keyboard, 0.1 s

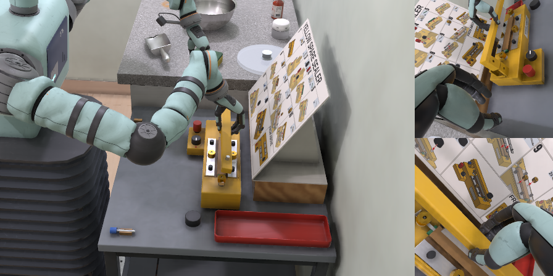R 80 828 1150, -17 99 0, 99 17 -2, 17, tips 12 25 104, 17 55 105, 3 55 105. L 2 781 1405, 0 100 0, -68 0 73, 25, tips 13 -20 104, 18 -58 105, 4 -58 105. Base. Camera 1769, 2 60 80, 100 -4 0

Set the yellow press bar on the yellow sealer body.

R> d1 f1 x17 thumb 0 1 0 L> x1
